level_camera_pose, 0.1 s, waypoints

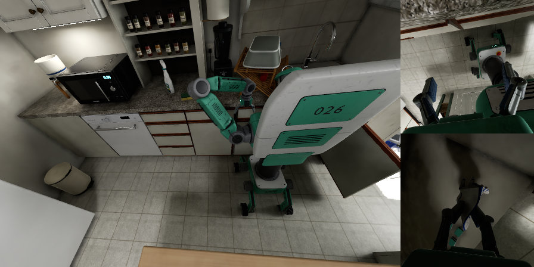R 1056 1364 983, 11 88 46, 22 43 -87, 10. L 238 721 814, 0 100 0, 100 0 0, 116. Base. Camera 1581, -9 75 66, 99 12 0
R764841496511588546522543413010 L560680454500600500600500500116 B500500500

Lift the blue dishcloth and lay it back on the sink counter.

R764841496512591540540532414005
